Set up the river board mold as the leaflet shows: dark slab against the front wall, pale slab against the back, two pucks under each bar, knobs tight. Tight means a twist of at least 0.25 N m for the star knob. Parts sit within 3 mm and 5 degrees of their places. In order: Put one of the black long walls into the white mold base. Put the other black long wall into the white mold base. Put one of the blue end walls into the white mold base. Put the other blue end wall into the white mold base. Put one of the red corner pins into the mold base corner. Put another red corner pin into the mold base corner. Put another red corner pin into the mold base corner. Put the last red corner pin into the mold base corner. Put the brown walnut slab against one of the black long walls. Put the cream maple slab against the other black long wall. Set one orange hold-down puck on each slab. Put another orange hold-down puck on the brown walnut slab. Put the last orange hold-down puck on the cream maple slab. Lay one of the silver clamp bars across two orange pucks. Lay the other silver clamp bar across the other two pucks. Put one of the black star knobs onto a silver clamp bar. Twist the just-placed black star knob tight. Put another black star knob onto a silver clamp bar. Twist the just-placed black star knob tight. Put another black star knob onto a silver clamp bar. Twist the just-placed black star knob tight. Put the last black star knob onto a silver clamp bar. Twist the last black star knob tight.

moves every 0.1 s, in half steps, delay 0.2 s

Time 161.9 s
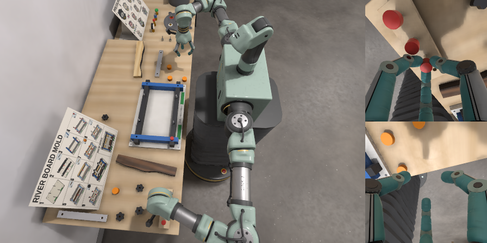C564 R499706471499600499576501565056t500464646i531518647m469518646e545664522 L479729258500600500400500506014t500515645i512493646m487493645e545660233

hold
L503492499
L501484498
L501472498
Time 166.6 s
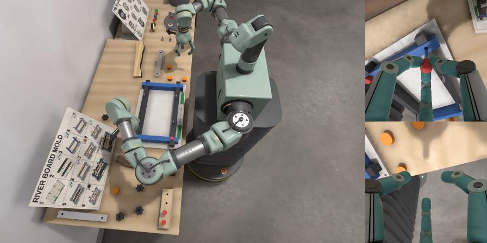C564 R499706471499600499576501565056t500464646i531518647m469518646e545663522 L436714341500600499400500506013t500514645i512493645m487493645e473662281

hold
hold
hold
L503496499
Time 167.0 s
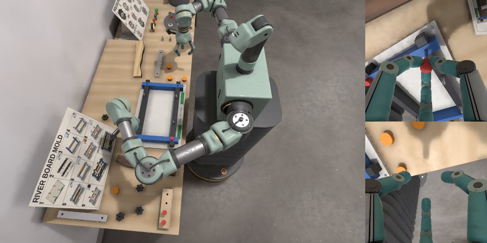C564 R499706471499600499576501565056t500464646i531518647m469518646e545663522 L436714340500600497400500506013t500514645i512493645m487493645e473662281

L503498499
L503500499
L504502500
L504506500
L504508500
L504508497
L502510496
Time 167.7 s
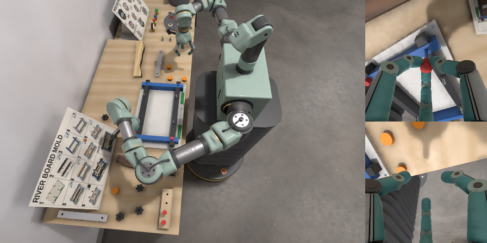C564 R499706471499600499576501565056t500464646i531518647m469518646e545663522 L436715341499600497400500506013t500514645i512493645m487493645e473662282

L502510496
L502512496
L501510498
L501510498
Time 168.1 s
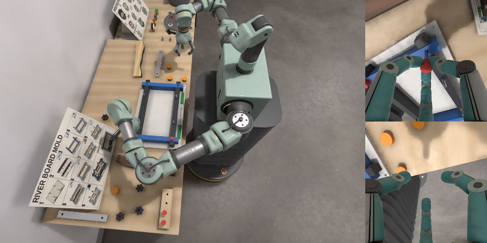C564 R499706471499600499576501565056t500464646i531518647m469518646e545663522 L436717341500600497400500506013t500514645i512493645m487493645e473664282

L503510499
L504512497
L504514497
L502514496
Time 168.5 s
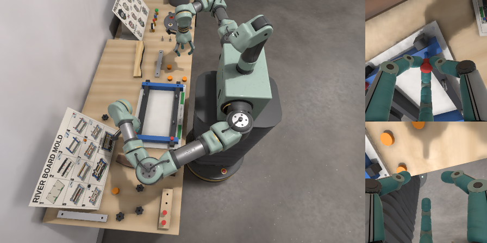C564 R499706471499600499576501565056t500464646i531518647m469518646e545663522 L436719341500600497400500506013t500514645i512493645m487493645e473665282

L502512496
L502512496i466518469m535520468
L504512497
L503512499
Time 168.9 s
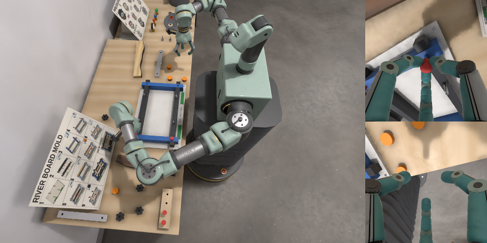C564 R499706471499600499576501565056t500464646i531518647m469518646e545663522 L436722341500600497400500506013t500514645i512493645m487493645e473667281

L503512499
L503510499
L501510498
L501510498
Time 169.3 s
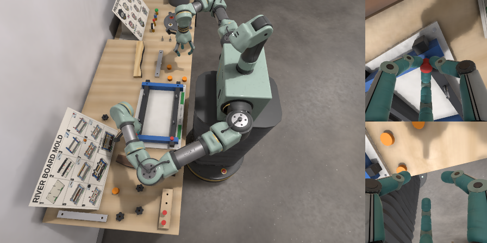C564 R499706471499600499576501565056t500464646i531518647m469518646e545663522 L436724341499600497400500506013t500514645i512492645m487492645e473668281

L501512498
L503512499
L503510499
L503506499
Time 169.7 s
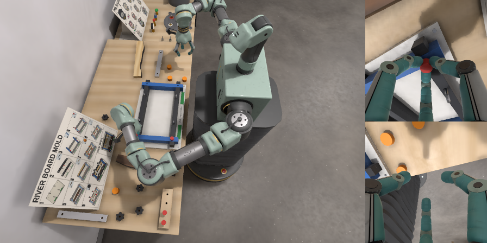C564 R499706471499600499576501565056t500464646i531518647m469518646e545663522 L436727341500600497400500506013t500514645i512492645m487492645e473669282

hold
hold
hold
Lt499474483
L501498498
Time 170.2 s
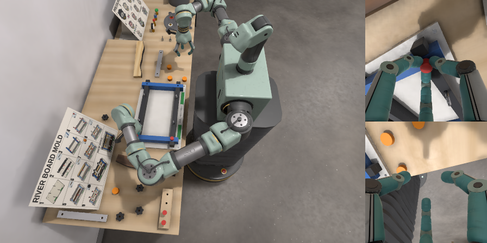C564 R499706471499600499576501565056t500464646i531518647m469518646e545663522 L436728341499600497400500506013t500514645i512492645m487492645e473670282

L501500498
L501502498
L503502499
hold
hold
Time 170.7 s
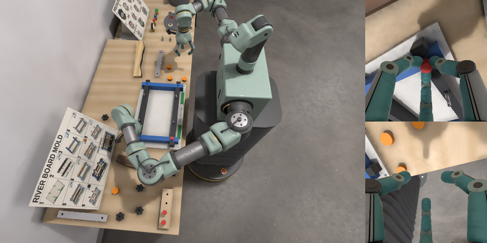C564 R499706471499600499576501565056t500464646i531518647m469518646e545663522 L436728341500600497400500506013t500514645i512492645m487492645e473671282

Lt500486493i480510488m520511487
Lt500499500i499500500m501500500
Lt500501500i501499500m499499500
Lt500502500i502499500m498499500
Lt500503499i502499499m497499500
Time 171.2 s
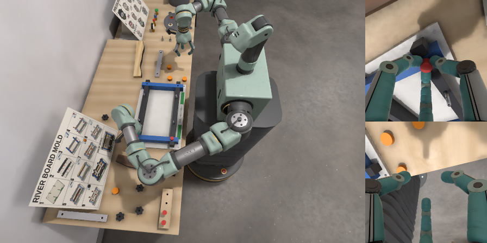C564 R499706471499600499576501565056t500464646i531518647m469518646e545663522 L436728341499600498400500506015t500515646i513492646m487492646e473671282

Lt500506500i505497500m495497501
Lt500507500i506496500m493496501
Lt500506501i507496501m492496502
Lt500505501m492496502
